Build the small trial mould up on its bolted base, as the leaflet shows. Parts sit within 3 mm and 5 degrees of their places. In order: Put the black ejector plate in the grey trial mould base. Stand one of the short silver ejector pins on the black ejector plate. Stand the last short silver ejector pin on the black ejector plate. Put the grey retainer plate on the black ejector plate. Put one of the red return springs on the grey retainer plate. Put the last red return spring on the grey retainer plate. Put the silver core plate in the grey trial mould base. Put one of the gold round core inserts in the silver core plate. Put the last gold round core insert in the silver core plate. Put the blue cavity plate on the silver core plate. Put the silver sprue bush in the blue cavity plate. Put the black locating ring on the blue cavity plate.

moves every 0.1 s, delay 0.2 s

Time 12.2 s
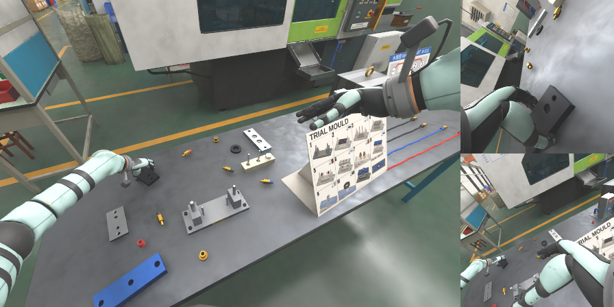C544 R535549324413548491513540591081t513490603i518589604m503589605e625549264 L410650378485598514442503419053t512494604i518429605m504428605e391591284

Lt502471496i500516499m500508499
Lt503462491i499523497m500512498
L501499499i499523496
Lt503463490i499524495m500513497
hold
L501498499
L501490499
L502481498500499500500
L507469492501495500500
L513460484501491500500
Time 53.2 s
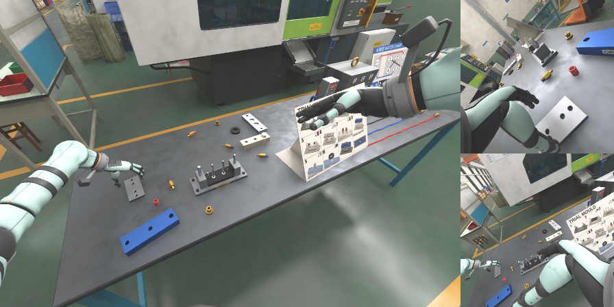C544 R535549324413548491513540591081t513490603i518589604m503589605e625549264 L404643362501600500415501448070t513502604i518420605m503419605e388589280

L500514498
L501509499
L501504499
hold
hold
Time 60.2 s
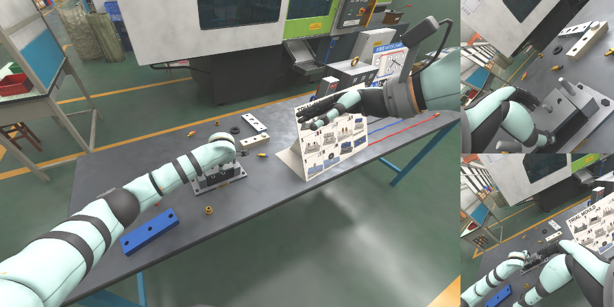C544 R535549324413548491513540591081t513490603i518589604m503589605e625549264 L487633372503600501541499409050t512492605i519430605m503429605e436593304

hold
hold
hold
L499497499500499500500
L498497498500498500500
L499500498t504464490i498525495
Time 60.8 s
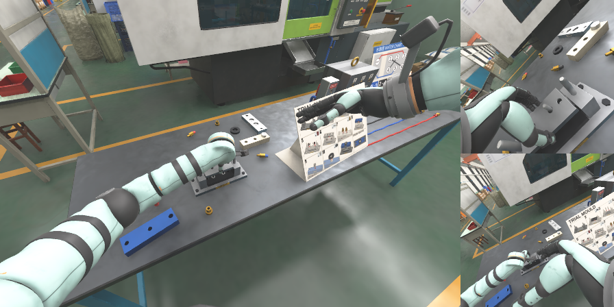C544 R535549324413548491513540591081t513490603i518589604m503589605e625549264 L487633372503600501542499409050t512492605i519430605m503429605e436593304

L499504498500499500500
L499507499
L499508499
L499512498
L498514498
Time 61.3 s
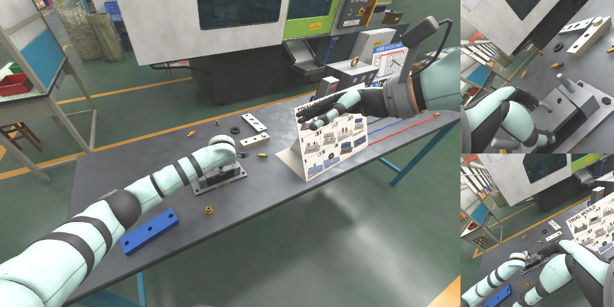C544 R535549324413548491513540591081t513490603i518589604m503589605e624549264 L487636372503600501544499410050t513492605i518430605m503429605e437594303

L498511498
L498506498
L498502498
L499499498500500500500
L499498498
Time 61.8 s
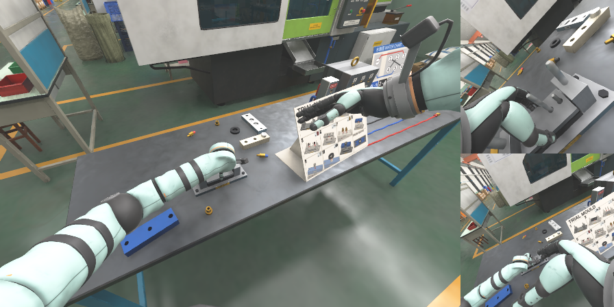C544 R535549324413548491513540591081t513490603i518589604m503589605e624549264 L487642372503600500544499410050t513492605i518430605m503429605e437596302

hold
hold
L499498498t501481498i499513499m500507499
Lt499500500i500501500m500501500
Lt500501500i500499500m500499500
Lt500501500i500498500m500498500
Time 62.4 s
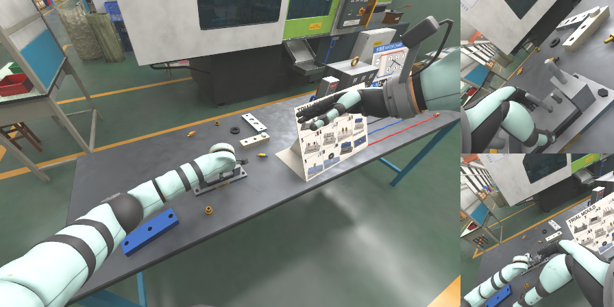C544 R535549324413548491513540591081t513490603i518589604m503589605e624549264 L487643372502600500543499410051t513492605i518429606m503429606e437596302

Lt500501500i500498500m500498500
Lt500502500i500498500m500498500
L499498499t500508500i500492500m500492500
Lt500509500i500490500m500490500
Lt500506500i499493500m501494500
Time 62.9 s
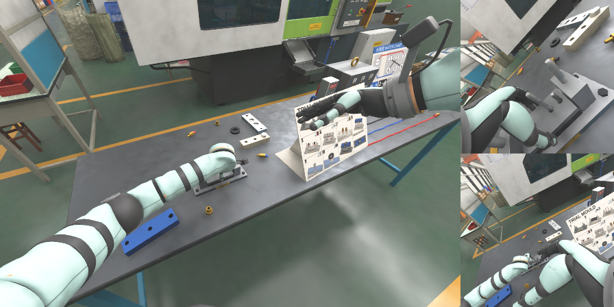C544 R535549324413548492513540591081t513490603i518589604m503589605e625549264 L487642372502600500543499410057t513495605i518426606m503425606e437596303

Li499499500m501499500
L499497499i500502500
L498488499i500502500
L495478497t500499500
L483472491500498500500e482498500
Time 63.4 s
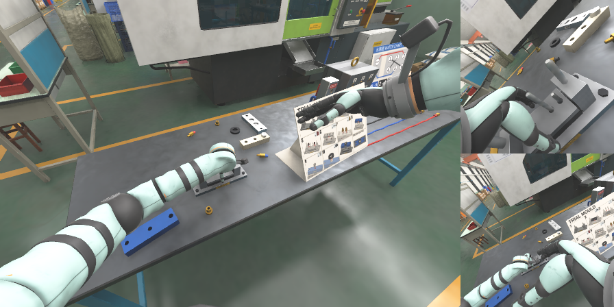C544 R535549324413548491513540591081t513490603i518589604m503589605e624549264 L487642372503600500543499410071t513503605i518419606m504418606e437595303

L469471484e470501495
L459479478499497501500e464506488
L453488475499496501500
L450494474499496501500
L449498474499496501500
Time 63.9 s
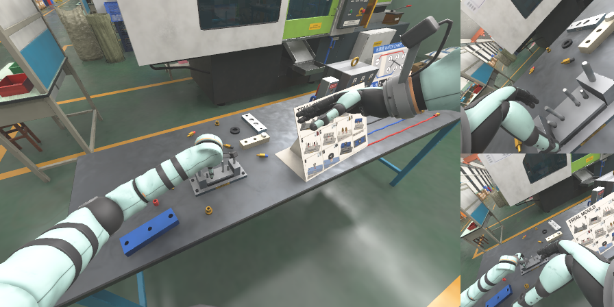C544 R535549324413548491513540591081t513490603i518589604m503589605e625549264 L473629365502600501547500412070t513502605i518419606m504419606e420598298

L450502474499496501500
L450504474499496502500e460499473
L450506474499496502500e459494471
L453509475499496501500
L463513481
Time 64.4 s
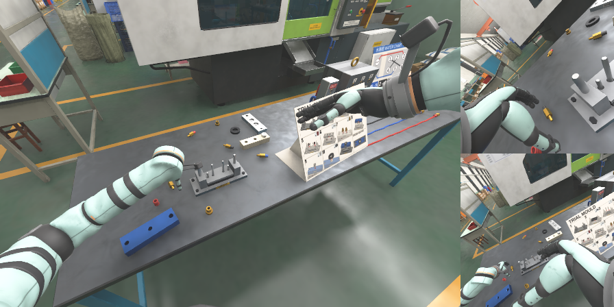C544 R535549324413548491513540591081t513490603i518589604m503589605e625549264 L445630351501600501553500415070t513502605i518419606m504419606e397599282

L475515487499498501500
L487509493
hold
L500500499500500500500
hold
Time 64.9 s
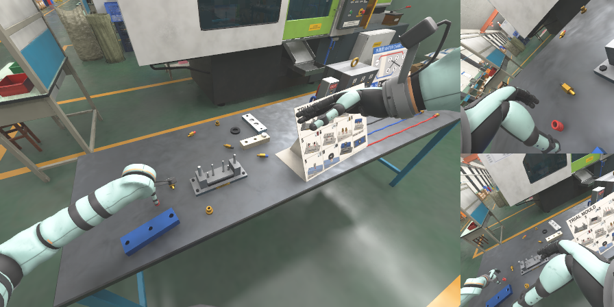C544 R535549324413548491513540591081t513490603i518589604m503589605e625549265 L431636344500600500556500417070t513502605i518419606m504419606e389598274

hold
hold
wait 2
L501499500
hold
hold
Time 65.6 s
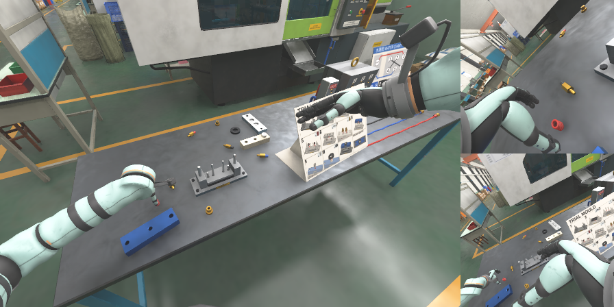C544 R535549324413548491513540591081t513490603i518589604m503589605e625549265 L431636344500600500556500417070t513502605i518419606m504419606e389598274

hold
L500511498t500496500i500504500m500504500
L501522498t500490500i500510500m500510500
L500523499t500489500i500511500m500511500
L500520499t500490500i500510500m500511500
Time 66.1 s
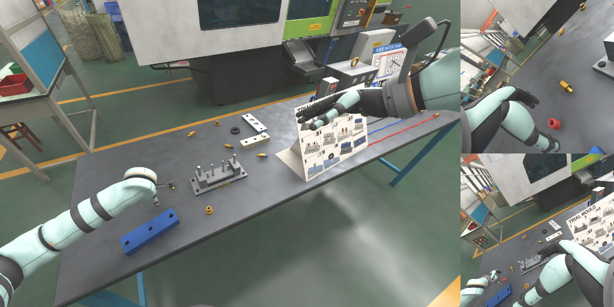C544 R535549324413548491513540591081t513490603i518589604m503589605e625549265 L432642344500600500556500417062t513498605i518424606m504423606e390599273

L500511499t500490500i500510500m500512500
Lt500490500i500509500m500506500
L500499499t500498499i500505499m500506499
Lt500497499i500503499m500504499
Lt500498499i500503499m500503499
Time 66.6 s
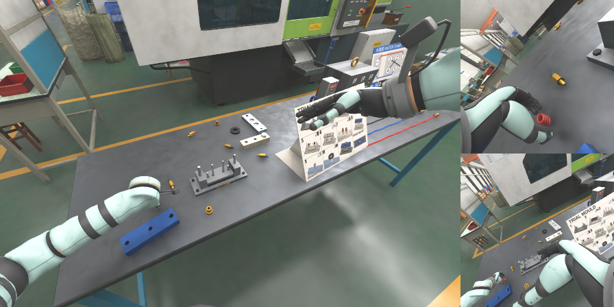C544 R535549324413548491513540591081t513490603i518589604m503589605e625549265 L432648344500600500556500417034t513484605i518438606m504437606e391601272

Lt501486498i500510499m500504499
Lt500498500i500500501m500501500
Lt500491498i500505499m500504499
Lt499505501i500495501m500499501
Li500497500
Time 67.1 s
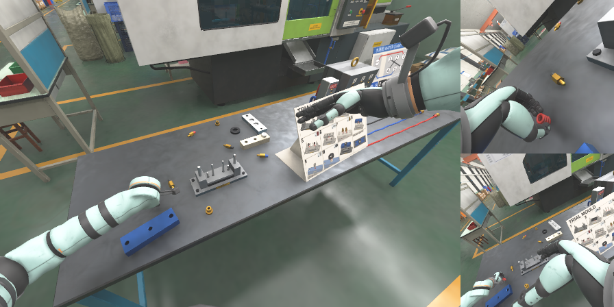C544 R535549324413548491513540591081t513490603i518589604m503589605e625549265 L432648344500600500556500417022t513477603i518443605m504441605e391601272

hold
hold
hold
L499499499t500498500i500501500m500503500
L498500498t500495500i500504500m500506500
hold
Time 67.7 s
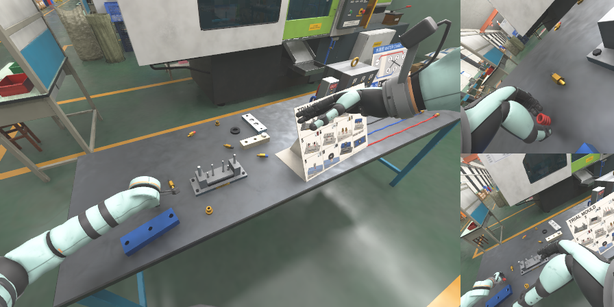C544 R535549324413548491513540591081t513490603i518589604m503589605e625549265 L431648344500600500556500417028t512481604i518440605m504441606e391601272

Lt500496500i500504500m500506499
Lt500496500i500504500
Li500504500m500503500
Lt500501500i500501500m499500500
Lt500496499i500502499m500502500
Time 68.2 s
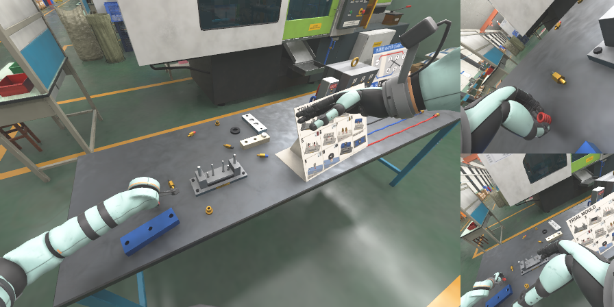C544 R535549324413548491513540591081t513490603i518589604m503589605e625549265 L431648344500600500556500417014t513475604i518447605m504449605e390601271

Lt501492498i500505499m500503499
Lt501489497i500506498m500504499
L500497499
L500489500i499507498m500503499
L503479501500501500500e498494507
L514470506500503500500e504494515
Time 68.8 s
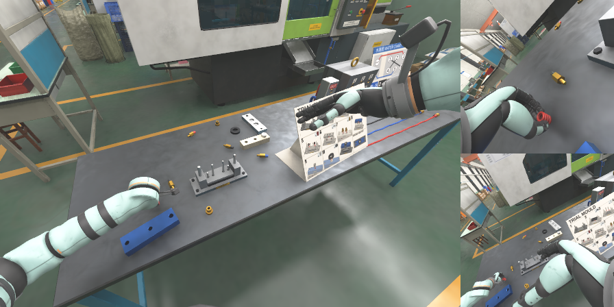C544 R535549324413548491513540591081t513490603i518589604m503589605e625549265 L431647344500600500556500417010t513472604i518447605m503451605e390601272

L524464512500505500500e513496523
L532463516500507500500e520496528
L537465518500508500500e524495531
L539466519500509500500
L539467519500510500500
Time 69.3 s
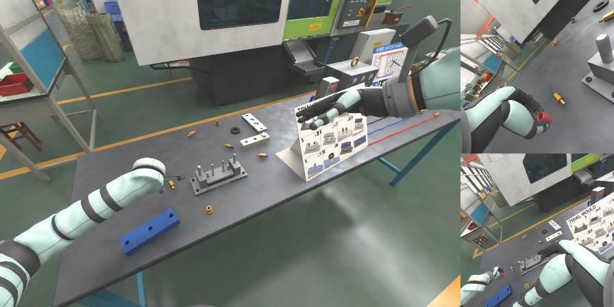C544 R535549324413548492513540591081t513490603i518589604m503589605e625549265 L443630350500600500548500412010t513472604i517447605m503451604e398598284

L540469519500510500500
L541474520501510500500
L543483521501509499500
L542496521500508499500
L531516515500507500500
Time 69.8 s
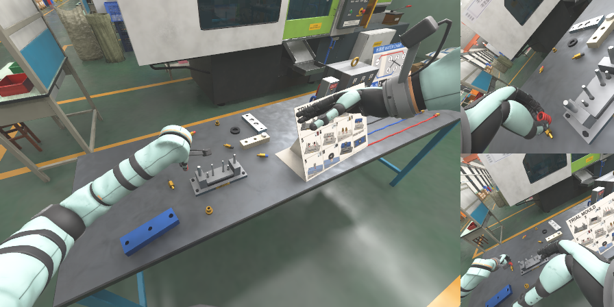C544 R535549324413548492513540591081t513490603i518589604m503589605e625549264 L465615361500600500531500405010t513472604i517447605m503452604e415592300

L517533508501505500500
L506534502
L499527499501501499500
L498515498
L499504499
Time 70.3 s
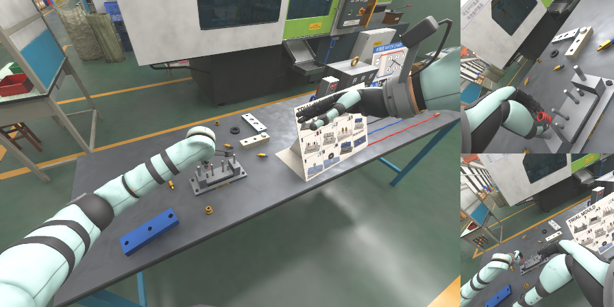C544 R535549324413548491513540591081t513490603i518589604m503589605e624549264 L477627367499600499523499403010t513472604i517447605m503452604e422595300

hold
hold
hold
L499499498
hold
